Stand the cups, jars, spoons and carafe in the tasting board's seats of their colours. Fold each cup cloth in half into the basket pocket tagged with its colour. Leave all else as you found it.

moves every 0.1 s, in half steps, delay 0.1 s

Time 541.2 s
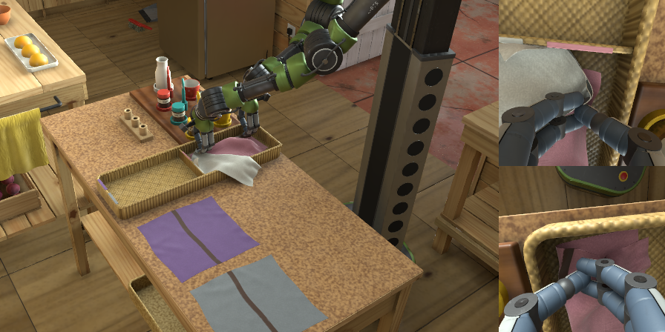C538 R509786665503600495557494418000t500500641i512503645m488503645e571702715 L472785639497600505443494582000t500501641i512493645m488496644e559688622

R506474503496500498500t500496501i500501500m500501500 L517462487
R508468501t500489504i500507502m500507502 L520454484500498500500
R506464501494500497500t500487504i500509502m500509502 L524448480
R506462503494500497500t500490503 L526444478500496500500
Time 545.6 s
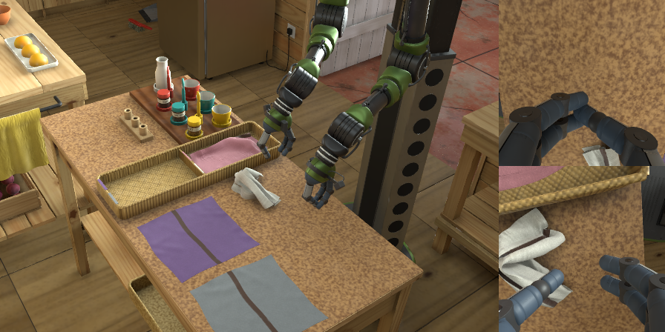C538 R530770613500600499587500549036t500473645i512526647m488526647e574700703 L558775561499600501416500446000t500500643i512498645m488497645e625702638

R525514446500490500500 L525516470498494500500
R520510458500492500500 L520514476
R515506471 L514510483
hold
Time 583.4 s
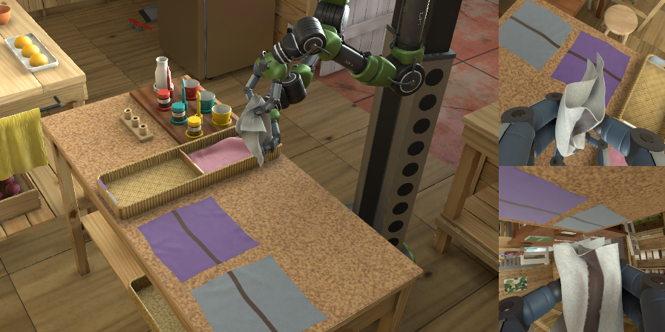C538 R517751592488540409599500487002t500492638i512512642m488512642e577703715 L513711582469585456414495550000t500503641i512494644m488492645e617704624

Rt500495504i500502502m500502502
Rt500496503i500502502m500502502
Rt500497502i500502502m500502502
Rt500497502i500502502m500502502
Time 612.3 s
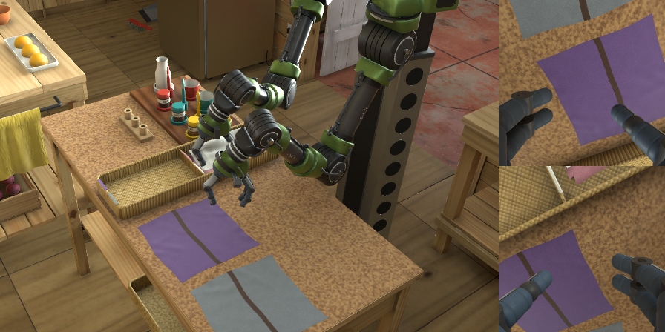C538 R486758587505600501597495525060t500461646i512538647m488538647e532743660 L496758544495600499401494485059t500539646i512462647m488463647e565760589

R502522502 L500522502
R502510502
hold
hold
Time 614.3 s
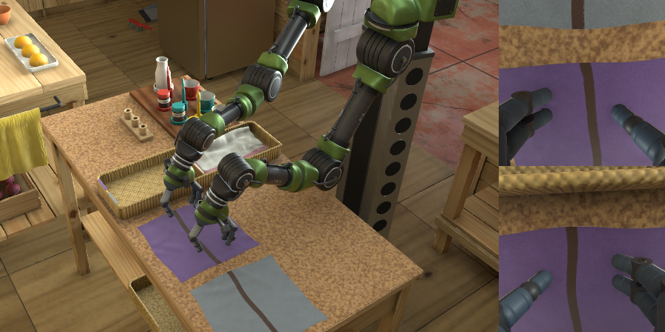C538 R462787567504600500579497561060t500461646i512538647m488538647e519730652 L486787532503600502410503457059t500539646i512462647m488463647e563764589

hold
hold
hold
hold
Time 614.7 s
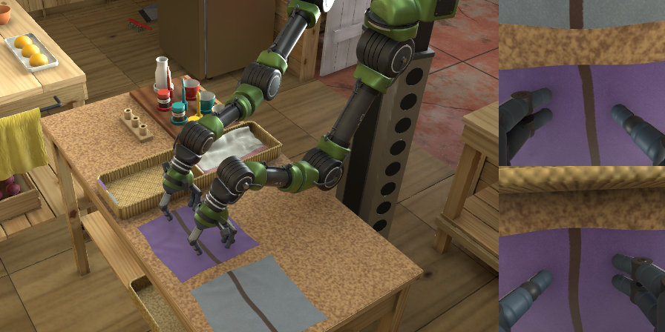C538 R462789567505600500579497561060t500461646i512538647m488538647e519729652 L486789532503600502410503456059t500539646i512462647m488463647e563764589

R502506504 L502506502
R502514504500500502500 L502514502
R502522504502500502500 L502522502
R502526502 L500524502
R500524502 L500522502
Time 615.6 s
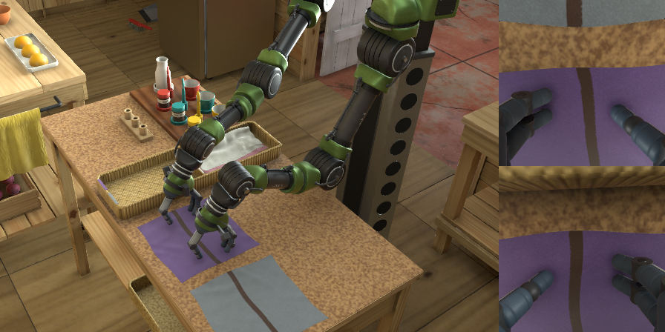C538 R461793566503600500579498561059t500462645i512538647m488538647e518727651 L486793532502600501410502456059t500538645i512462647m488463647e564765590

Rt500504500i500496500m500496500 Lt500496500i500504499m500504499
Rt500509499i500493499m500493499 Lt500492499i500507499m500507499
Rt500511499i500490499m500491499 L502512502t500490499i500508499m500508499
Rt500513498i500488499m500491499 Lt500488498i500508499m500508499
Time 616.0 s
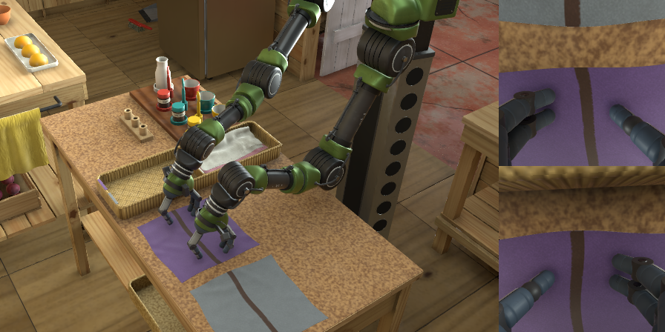C538 R461793566502600499579498561054t500464645i512537646m488534646e518727651 L485793532501600501410501456053t500536645i512466646m488466646e564765590

Rt500520495i500484497m500487497 Lt500481497i500512498m500513498
Rt500521495i500485497m500487497 Lt500478495i500513497m500514497
Rt500514497m500490498 Lt500482496i500512498m500514497
R500508502t500504501i500490500m500496500 Lt500492499i500507500m500510499
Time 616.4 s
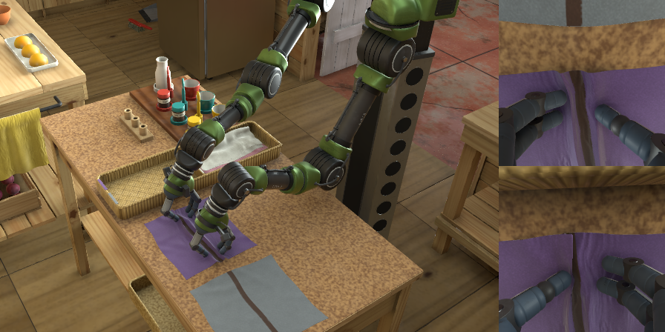C538 R462793567503600501579497561023t500484641i512527644m488520644e518727650 L486794532502600502410503456024t500518641i512479644m488475644e564765590

Rt500498503i500493501m500500502 Lt500500502i500502501m500507501
Rt500496503i500495501m500502502 Lt500504503m500502501
Rt500496503i500495501 Lt500504503i500500502m500500502
Rt500496502m500502501 Lt500505502
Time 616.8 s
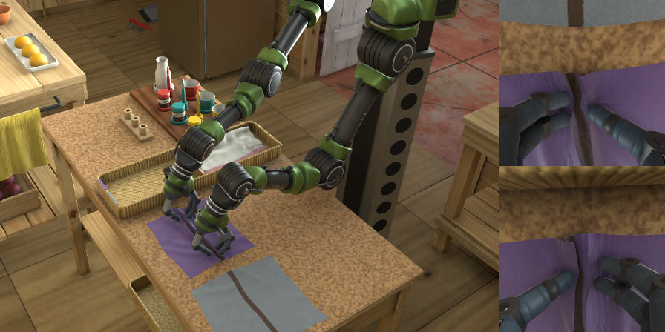C538 R462793567504600501579496561021t500484643i512525645m488519645e518726650 L486793532503600502410503456016t500515642i512481644m488482644e564765590

Lt500505502m500499501
Rt500495502 Lt500505502
Ri500496501 Li500499501m500499501
Rt500494502i500497501m500502501 Lt500505502i500498501m500498501
Rt500492502i500499501m500504501 Lt500508502i500496501m500495501
Rt500490501i500501500m500506500 Lt500511502i500493501m500492501
Rt500490501i500501500 Lt500512502i500493501m500492501
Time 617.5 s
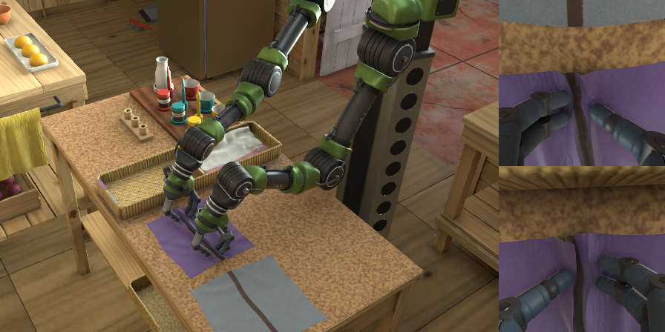C538 R462793566504600501579497561024t500482644i512526646m488522646e518726650 L486793532502600502410503456019t500517643i512480645m488481645e564765589

Rt500489502i500501500m500504500 Lt500513503i500492501m500492501
Rt500489502 Lt500513503i500492501m500492501
Rt500488503i500501501 Lt500513503
Rt500493503i500500501m500499501 Lt500509503i500497501m500497501
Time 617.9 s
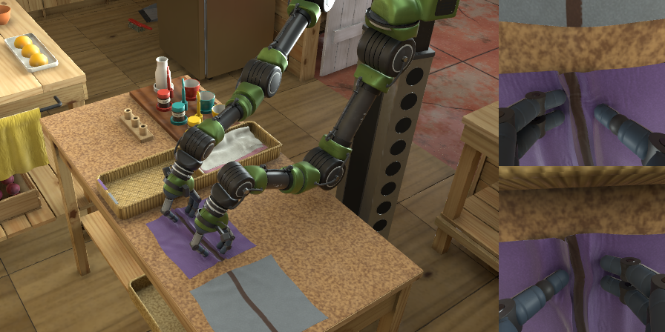C538 R462793566503600501579497561031t500478644i512527646m488526646e518726650 L486793532502600502410503456030t500522643i512475646m488475646e564765590

Rt500497501m500499500 Lt500500501i500502500m500503500
Rt500507498i500493498m500492498 Lt500491498i500510498m500510498
Rt500515495i500486496m500486496 Lt500483494i500516496m500516496
Rt500518494i500484496m500485496 Lt500483494i500516496m500517496
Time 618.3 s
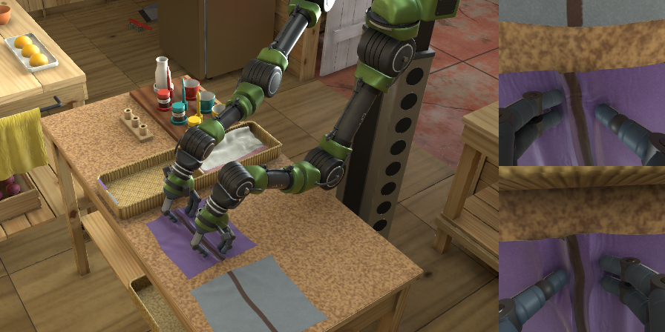C538 R462793566503600500579497561031t500477644i512527646m488525646e518726650 L486793532502600502410502456031t500521644i512474646m488473646e564765590

Rt500515495i500484497m500488497 Lt500486495i500513497m500515496
Rt500510497i500485497m500491498 Lt500492498i500509498m500513497
Rt500507498i500487497m500493498 Lt500494499i500507499m500511498
Rt500505499i500490498m500494499 Li500507499
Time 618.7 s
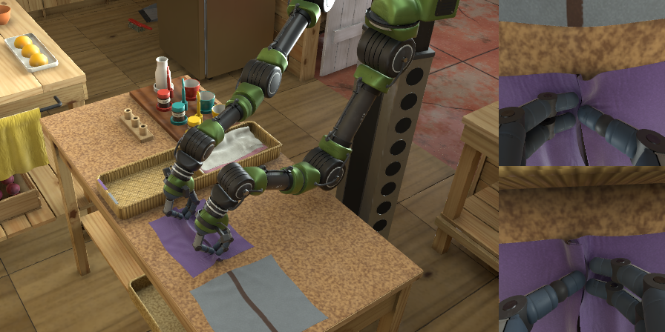C538 R462794566504600501579497561000t500496638i512514643m488509642e518726650 L486794532503600502410503456000t500504638i512488642m488489642e564765590

Rt500503500i500494499m500495499 Lt500497500m500505500
Rt500500502i500497501m500497501 Lt500499501i500503500m500503500
Rt500497503i500500502m500500501 Lt500502502i500500501m500500501
Rt500501501i500497500m500497500 Lt500499501i500502501m500502500
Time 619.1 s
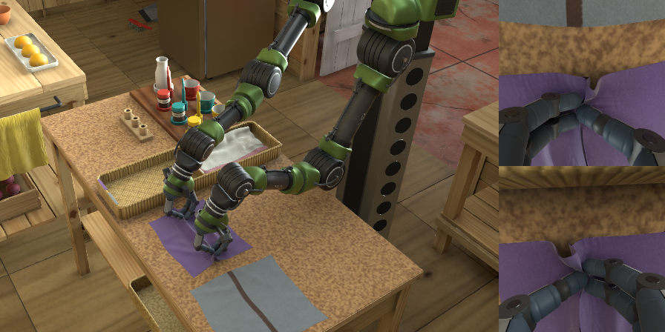C538 R462794566504600500579497561000t500496640i512510643m488509643e518726650 L486794532503600502410503456000t500504640i512491643m488491643e564765590

Rt500505498i500494498m500494498 Lt500495499i500505499m500506499
Rt500509496i500491498m500491497 Lt500492497i500508498m500508498
Rt500510495i500490497m500490496 Lt500490496i500510497m500510497
Rt500510495m500490496 Lt500490495m500510496
Rt500511494i500490496m500490496 Lt500489495i500510496m500511496
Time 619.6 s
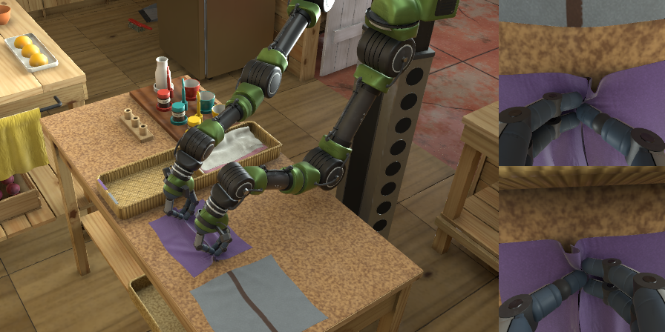C538 R462793566503600500579497561000t500496641i512509644m488507644e518726650 L486793532502600502410503456000t500503641i512492644m488492644e564765590

hold
Li500511496
Rt500511495 Lt500489494
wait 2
R502502504 L500502502
R502498504i500490496m500489496 L500498504
R502490504 L500492504
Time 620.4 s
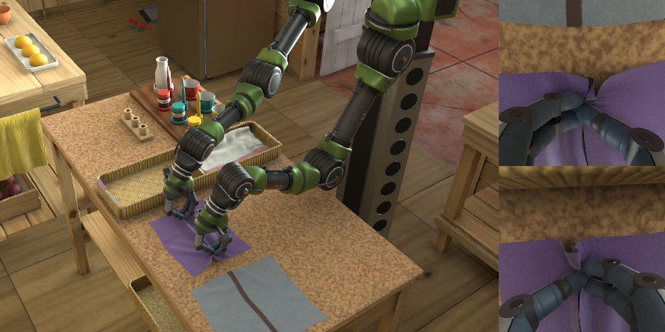C538 R462793566503600500579497561000t500496641i512508644m488508644e518726650 L486793532503600502410503456000t500503641i512492644m488492644e564765590

R502484502t500511494i500490496 L500484504
R502478502i500489496 L502480504t500488494m500511496
R502474502t500512494 L502476504i500510496
R504476502 L502478504
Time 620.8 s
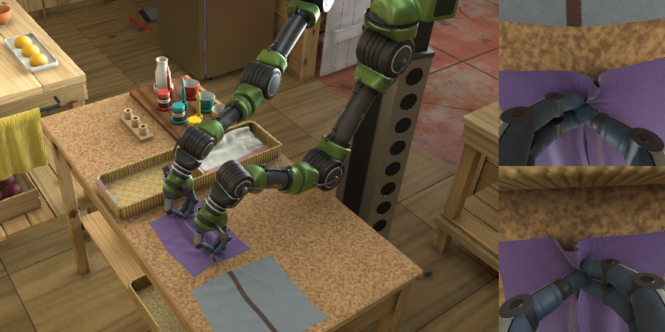C538 R461792566504600501579497561000t500496641i512507644m488507644e518727651 L486792532503600502410503456000t500503641i512493644m488493644e564765589

R502480502m500489495 L500482504i500511495m500511495
hold
L500494502
R502494504
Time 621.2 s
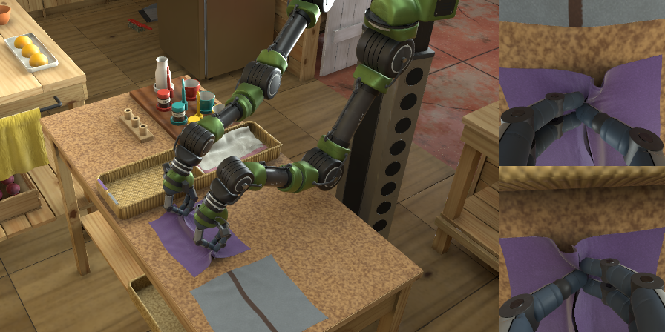C538 R462789566504600501579497561000t500496642i512507644m488507644e518727651 L485789532503600502410503456000t500503642i512493644m488493645e563764589

R502496504
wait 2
R502504504 L502504502
R502510504 L502508502
R501516506 L502514502
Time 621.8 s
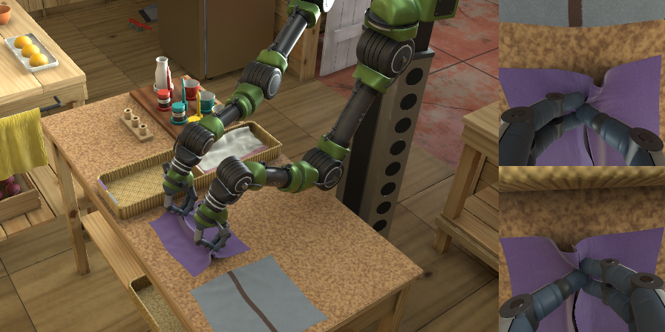C538 R462789566504600501579497561000t500496642i512507644m488507644e518727651 L485789532503600502410503456000t500503642i512493644m488493645e563764589

R503520506 L502516500
R503518506 L502516500
R501514506 L502512502
Rt500507496i500493497m500493497 L502508502t500493496i500506497m500507497
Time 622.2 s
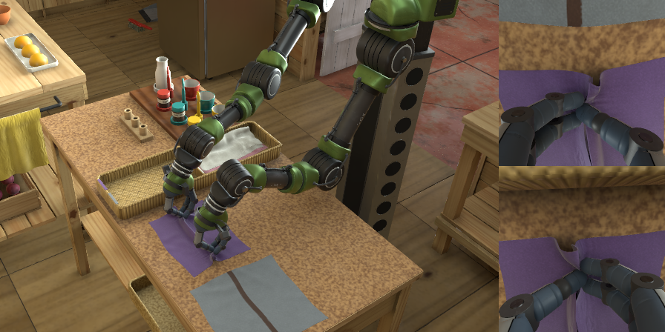C538 R462792566504600501579497561000t500496642i512507644m488507644e518728651 L486792532503600502410503456000t500503642i512493644m488494644e564765589

R502502504t500497501i500501500m500501500 Lt500504501i500499500m500499500
Rt500490503i500506502m500507502 Lt500511504i500493502m500493502
Rt500488504i500507502m500508502 Lt500512504i500492502m500492502
Ri500506502 Lt500510503
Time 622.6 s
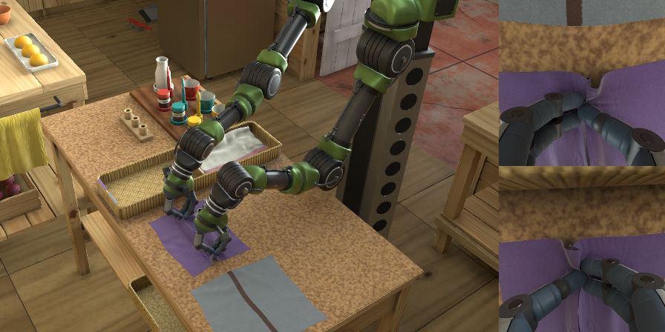C538 R462793566504600501579497561000t500493643i512509645m488508645e518727651 L486793532503600502410503456000t500506643i512492645m488492645e564765590

Rt500490502i500507501m500506501 Lt500510502i500495501m500494501
Rt500489502i500506501m500506501 Lt500512502i500494501m500494501
Rt500489501 Lt500512501m500494500
Rt500490501m500503500 Lt500511501m500495500
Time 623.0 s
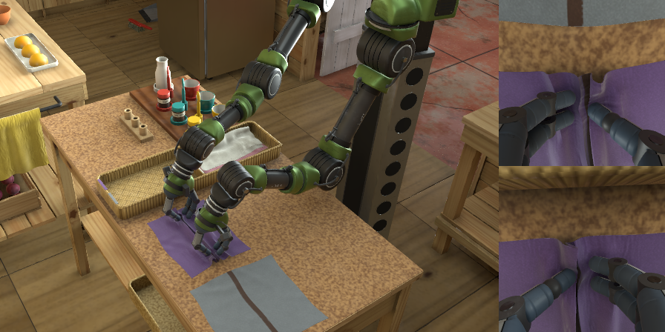C538 R462793566504600500579497561016t500484645i512517646m488516647e518727651 L486793532502600502410503456015t500516645i512484646m488484647e564765590

Rt500492501i500501500
Lm500499500
Rt500490501i500506500m500505500 Lt500510501i500494500m500495500
Rt500489501 Lt500510501m500496500
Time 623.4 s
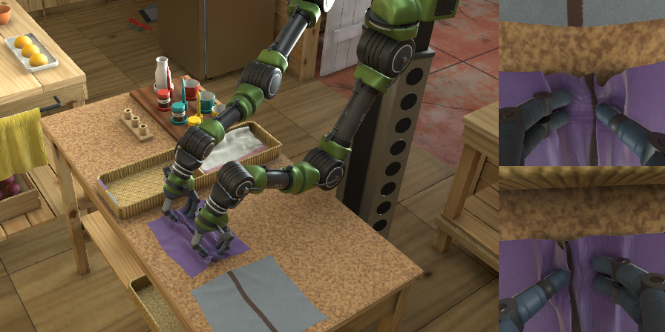C538 R462793566504600500579497561024t500478645i512519647m488519647e518727651 L486793532502600502410503456025t500523645i512481647m488480647e564765590

Lt500510501
Li500498500m500498500
Rt500490501i500505500m500506500 Lt500511500i500495499m500493500
Rt500490501i500505500 Lm500492500
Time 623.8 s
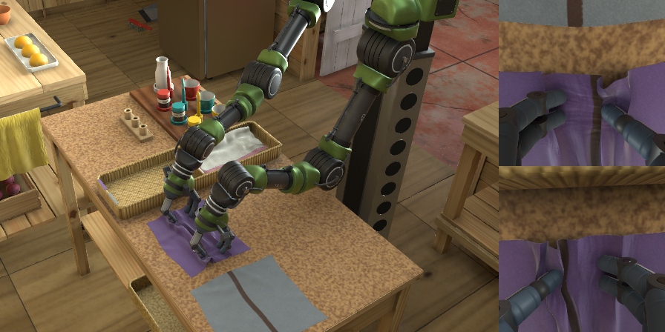C538 R462793566503600500579497561036t500471645i512524647m488524647e518727651 L486793532502600502410503456036t500529645i512476647m488477646e564765590

Li500496500
Lt500505501m500498500
Lt500497500i500503500m500505500
Rt500497500i500498500m500499500 Lt500487498i500510498m500511498
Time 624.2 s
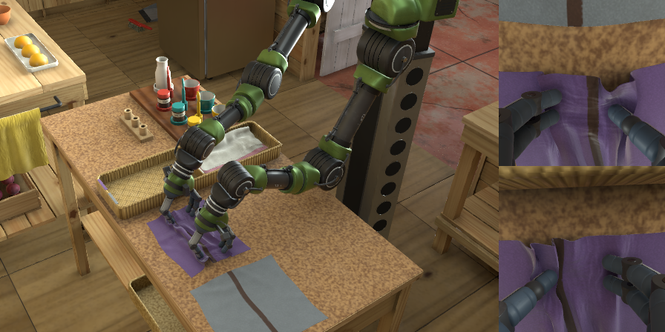C538 R462792566503600500579497561046t500466646i512529647m488529647e518728651 L486793532502600502410503456047t500535645i512471647m488470646e564765590

Rt500504499i500495499m500496499 Lt500479495i500515496m500516496
Rt500509498i500492498m500493498 Lt500480495i500514496m500514496
Rt500511498i500492498m500492498 Lt500489497i500508498m500508498
Rt500506499i500498499m500498499 Lt500501501i500499501m500499501
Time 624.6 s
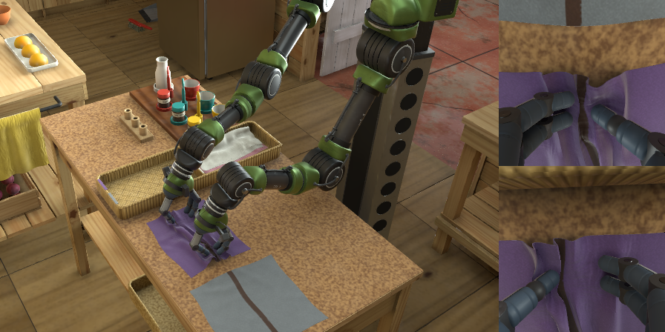C538 R461793566503600500579497561036t500470644i512523646m488524646e518728651 L486793532503600502410503456013t500516641i512486643m488486643e564765590

R503500506t500497501i500507501m500506501 Lt500513504i500487503m500487503
Rt500491502i500512502m500511502 Lt500519505i500480504m500481504
Rt500491502m500510502 Lt500516503m500483502
Rt500490502 Lt500513502
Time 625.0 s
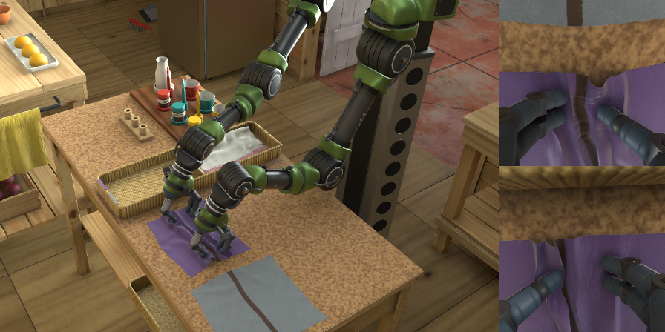C538 R462793566503600500579497561041t500471645i512529647m488529646e518728651 L486793532503600502410503456036t500526644i512473646m488473646e564765590

Rt500492501i500503500m500503500 Lt500510501
Rt500492501m500503500 Lt500509501m500498500
hold
Rt500493501m500503500 Lt500507501
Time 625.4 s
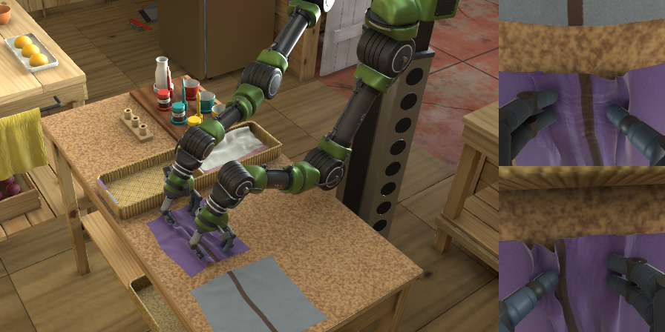C538 R462793566503600500579497561049t500466645i512533647m488533647e518728651 L486793532502600502410503456051t500535645i512467647m488467646e564765590

Rt500490501i500504500m500506500 Lt500510500i500495499m500496500
Rt500489500m500507499
Rt500490500m500507500 Lt500509500i500496500
Rt500492500m500505500
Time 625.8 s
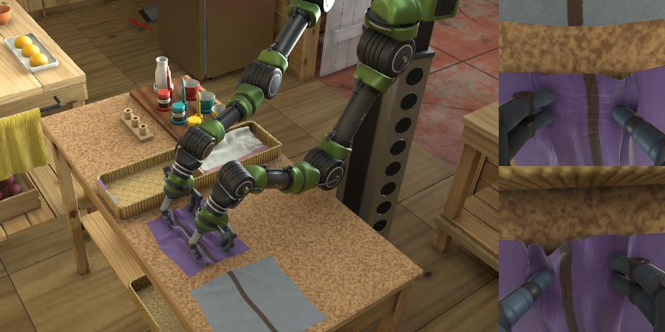C538 R462792566503600500579497561060t500460646i512536647m488538646e518728651 L486793532502600502410503456060t500541645i512463646m488464646e564765590

Rt500491500i500504500m500506500 Lt500508500i500496500m500496500
Li500497500
Rt500491500i500505500m500505500 Lt500508500i500495500m500495500
Ri500504500m500504500
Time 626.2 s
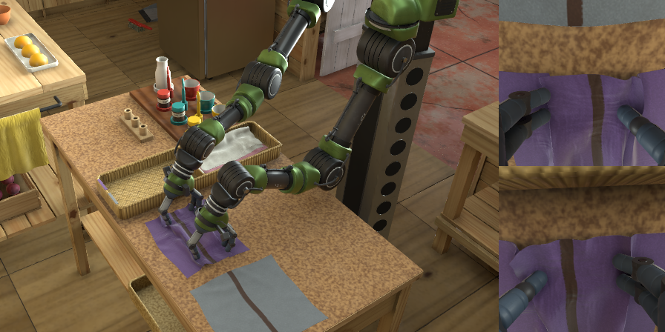C538 R462793566503600500579497561069t500455645i512539647m488543646e519728651 L486793532502600502410503456068t500546645i512460647m488460646e564765590

hold
Rt500495499 Lt500503500
Rt500497499i500499499m500501500 Lt500501500i500501500m500501500
Rt500504500i500496500m500496500 Lt500494500i500505500m500505500
Rt500510500i500492499m500492500 Lt500489500i500508500m500508500
Rt500511500m500491500 Lt500487499i500509499m500509499
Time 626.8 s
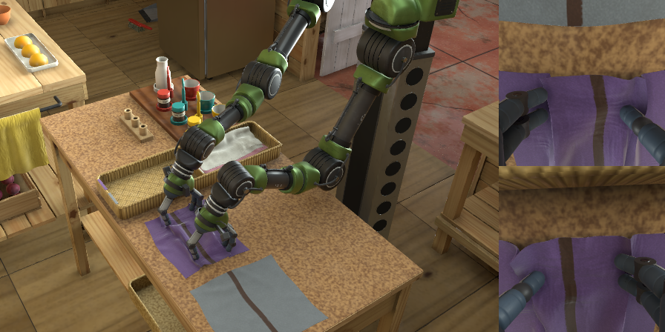C538 R462793566503600500579497561072t500453645i512540646m488544646e518728651 L486793532502600502410503456072t500547645i512458647m488459646e564765590

Rt500508500m500494500 Lt500490500
Rt500506500i500497500m500496500 Lt500493500i500505500m500505500
Ri500497500
Rm500498500 Li500503500
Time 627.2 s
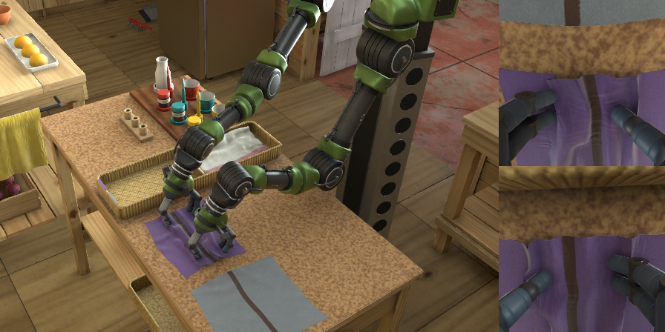C538 R461793566503600500579497561057t500460645i512534646m488536646e518728651 L485793532502600502410503456053t500538645i512467646m488468646e564765590

Lm500502500
Ri500500501
Rt500502500
R503496506 L504496504t500499500
R503486506 L506484505i500500501m500500501
R505476507 L506474505
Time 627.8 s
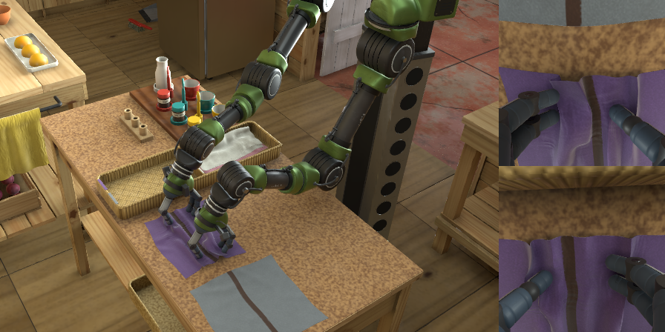C538 R462793566503600500579497561055t500462645i512532647m488534646e519728651 L486793532502600502410503456050t500537645i512469646m488470646e564765590

R505468507 L506468503
R507472509500500502500 L508472505498500502500i500499500m500499500
R513480511498500504500t500499500i500503500m500502500 L511480509498502504500t500502501i500496500m500496500
R522490518495502508500t500505500i500499500m500497500 L515490515493504507500t500499501i500501500m500500499
